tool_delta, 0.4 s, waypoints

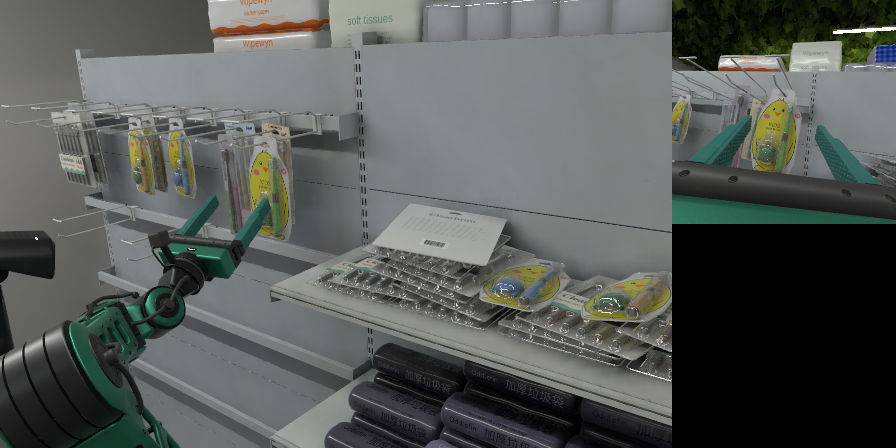R -200 293 1135, 38 -39 84, 91 1 -41, 103. Camera 464, -2 29 96, 100 6 0

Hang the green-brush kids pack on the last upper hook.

R499499500
